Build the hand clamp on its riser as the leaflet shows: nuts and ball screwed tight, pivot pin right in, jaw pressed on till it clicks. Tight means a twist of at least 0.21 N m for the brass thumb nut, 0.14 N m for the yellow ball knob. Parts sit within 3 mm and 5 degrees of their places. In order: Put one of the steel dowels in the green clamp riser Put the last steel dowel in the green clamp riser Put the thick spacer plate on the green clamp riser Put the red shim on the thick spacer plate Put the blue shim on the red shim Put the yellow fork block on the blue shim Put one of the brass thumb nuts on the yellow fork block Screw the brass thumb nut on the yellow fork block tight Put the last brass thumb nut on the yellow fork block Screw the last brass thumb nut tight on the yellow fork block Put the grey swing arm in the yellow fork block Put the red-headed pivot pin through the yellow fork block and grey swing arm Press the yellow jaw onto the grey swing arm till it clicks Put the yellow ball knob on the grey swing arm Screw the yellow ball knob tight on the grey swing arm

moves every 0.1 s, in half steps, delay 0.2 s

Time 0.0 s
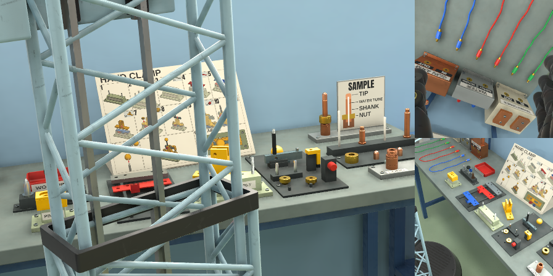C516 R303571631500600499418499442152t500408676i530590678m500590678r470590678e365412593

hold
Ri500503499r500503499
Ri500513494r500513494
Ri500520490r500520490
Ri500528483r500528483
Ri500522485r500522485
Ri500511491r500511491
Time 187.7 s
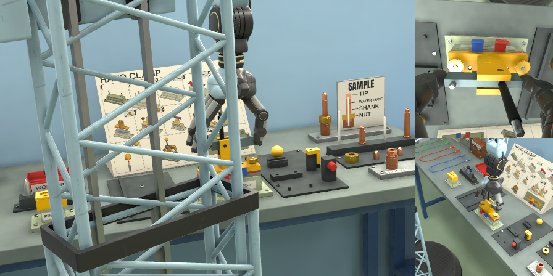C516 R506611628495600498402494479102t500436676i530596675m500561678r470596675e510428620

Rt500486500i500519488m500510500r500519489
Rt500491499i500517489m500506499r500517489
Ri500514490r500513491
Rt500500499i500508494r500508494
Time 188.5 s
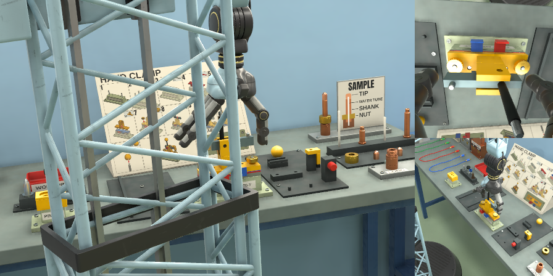C516 R506612628494600498402494479124t500424676i530622660m500571678r470622659e510428620

R508492457r500505496
R512490446i500505496
R515488444
R522490449i500503497
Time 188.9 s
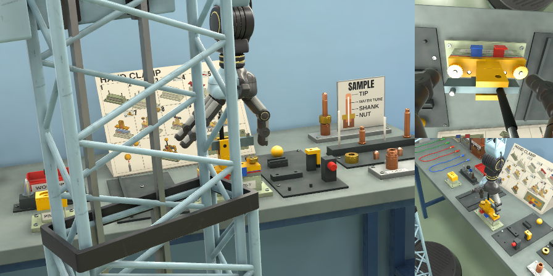C516 R507611622494600498402494479122t500426676i530622660m500571678r470625657e509426620

R534490454502500499500t500501500m500498500
R555492470504500500500t500505500m500494500
R570494487507500501500t500508500m500491500
R574498506507500501500t500511500m500489500e587498426
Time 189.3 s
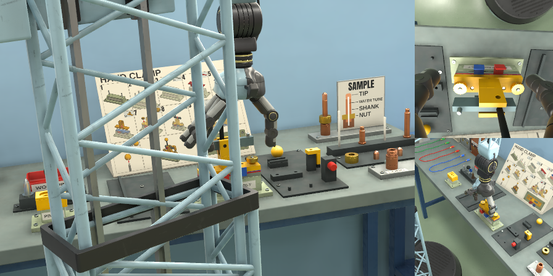C516 R513609612495600499402495479121t500426676i530625657m500570678r470623658e512425617

R566500517505502502500t500509500m500489500e587502421
R556502524505502502500t500507500m500489500
R557502526507502501500t500506499m500489500e589514408
R561502524507500501500t500506499m500489500e585518406
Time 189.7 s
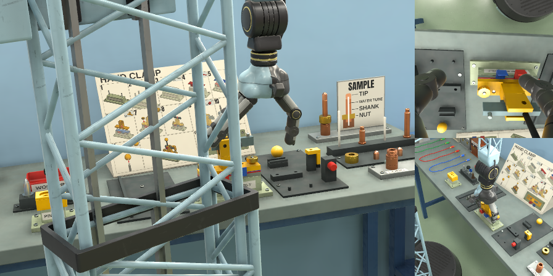C516 R527608614494600503402495479098t500436676i530625656m500558678r470623658e530425601

R563500525508500502500t500508500m500488500e576522409
R565500528508500502500t500509500m500488500
R578502535510502501500t500509500m500488500e563532416
R593502541510502501500t500509500m500488500e560540417
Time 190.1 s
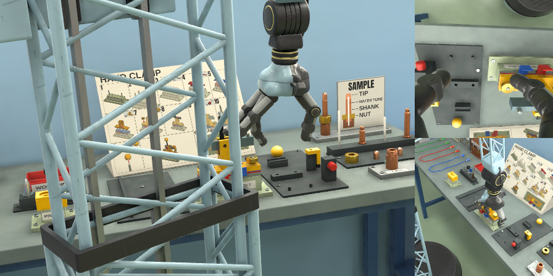C516 R539609619493599507402494479078t500443676i530625656m500544678r470623658e545429583

R600508541511502503500t500510500m500495500e561554415
R595518542513502502500t500511500m500495500e558566418
R580542534512502501500t500512500m500496500e545578453
R560566527t500512500e531584486
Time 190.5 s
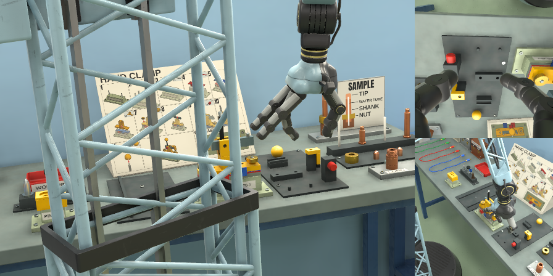C516 R557610627491599513402494479056t500454676i530625656m500533678r470623658e558440566

R533576519504500500500t500503500i500499501m500495499r500501499e518580508
R512566509t500511497i500494505m500480494r500498501
R500538500t500502500i500500501m500500501r500501498
R497512499m500504501
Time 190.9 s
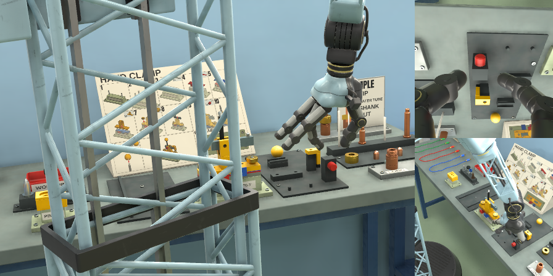C516 R568622633490598517402494479040t500464676i530625657m500527677r470623659e563456564

Rt500501501m500510503r500505496
R499500498m500505501
hold
R499512498r500504496
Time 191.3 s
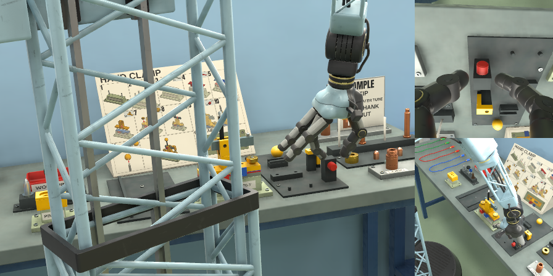C516 R568625632491598518402495480037t500468676i530624657m500528678r470621660e563457565

R501530497500498500500
R501542497500496500500e501536515
R502542499r500504496e497528520
R498528501
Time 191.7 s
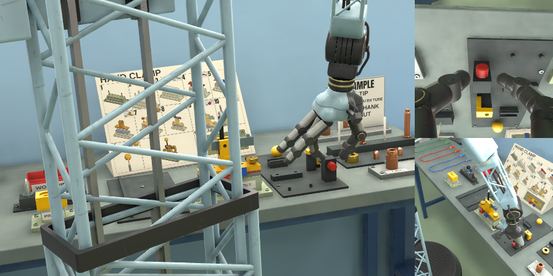C516 R568630632490598518403494478037t500469676i530624657m500529678r470621660e563461566

R500514500
hold
Rm500499500r500503497
Rt500503500m500496500
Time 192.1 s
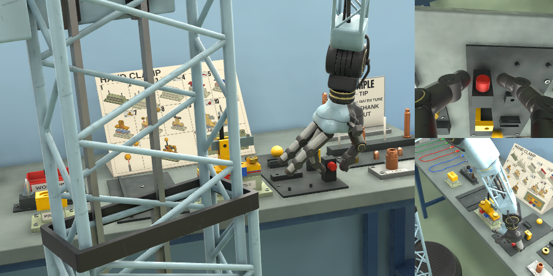C516 R568634632491598518403495478037t500469676i530624657m500529678r470622660e563464568

Rt500504500m500495500
Rt500504500m500495500
Rt500504500m500495500
Rt500504500m500495500
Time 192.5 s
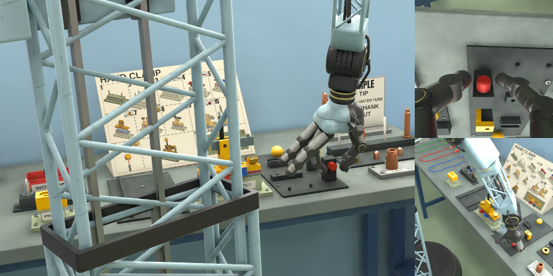C516 R568634632491598518403495478030t500472675i530624657m500525678r470621661e563464568

Rt500504500m500495500
Rt500504500m500495500
Rt500504500m500495500
Rt500504501m500495500
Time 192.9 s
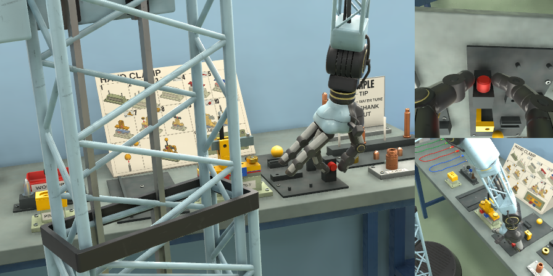C516 R568634632491598518403495478020t500476675i530624657m500519678r470621661e563464568

Rt500499500m500498499
Rt500505498i500497503m500490496r500502498
Rt500510496i500493506m500482492r500498501
Rt500514494m500478490r500495504
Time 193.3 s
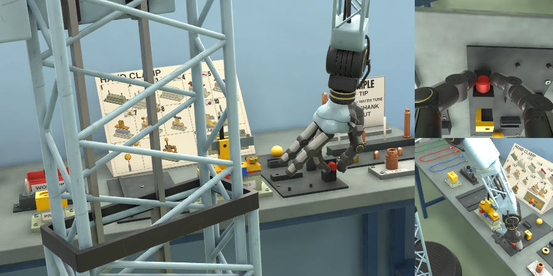C516 R568634632491598518403495478016t500478676i530624657m500517678r470620661e563464568

Rt500513495i500492506r500494505
Rt500513495i500492506m500479491r500495503
Ri500492506r500496502e495494512
Ri500492505r500497502e491490521
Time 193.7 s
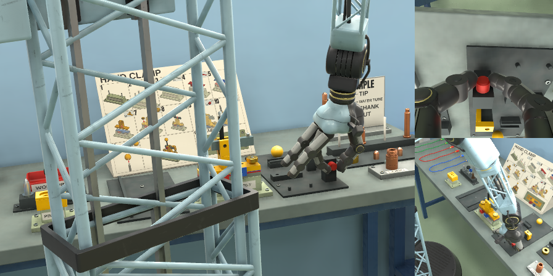C516 R568634632491598518403495478013t500479675i530615665m500516678r470611668e563464568

R498498501i500492505r500492505
Ri500492505e492492518
Ri500492505r500495503e491494521
R502500495r500497501
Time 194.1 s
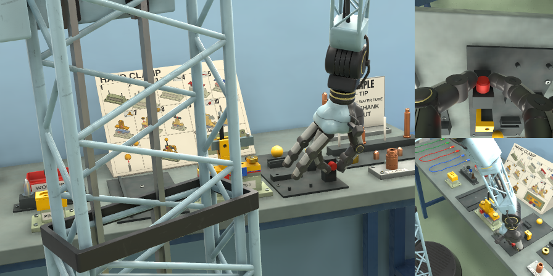C516 R568634632491598518403495478013t500479675i530606671m500516678r470606671e561462572

R502500483
R507500471r500498501
R509500466r500496502
R507500462
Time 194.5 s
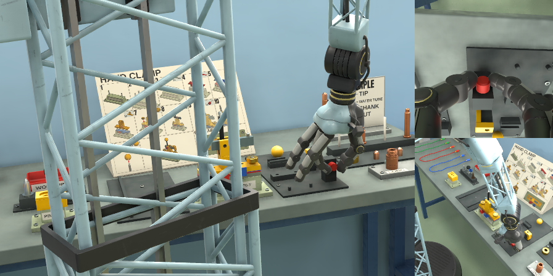C516 R568634630491598518403495478013t500479675i530599675m500516678r470601674e561461571

R508500457
R507500467
R504502482r500498501
hold
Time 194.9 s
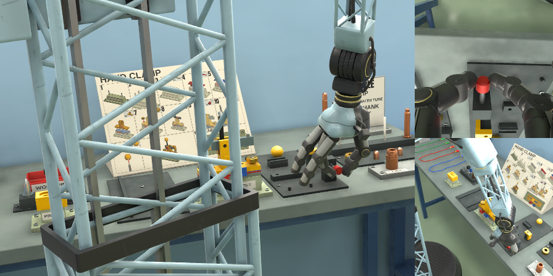C516 R571634621491598518403495478013t500479675i530599675m500516678r470597675e563461566

hold
R500498500
hold
hold
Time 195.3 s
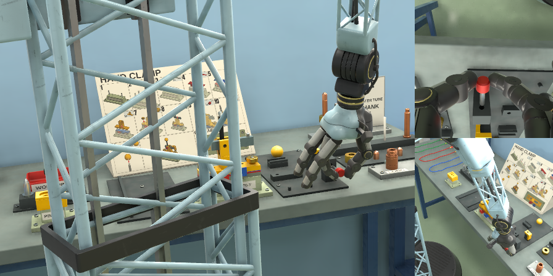C516 R570635621491598518403495478013t500479675i530599675m500516678r470596676e563461565

hold
R500498500
hold
hold
hold
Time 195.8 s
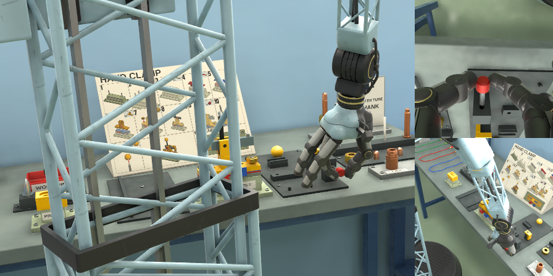C516 R571634621491598518403495478013t500479675i530599675m500516678r470596676e563461565

R496468500
R487438498
R467418490
R442426481
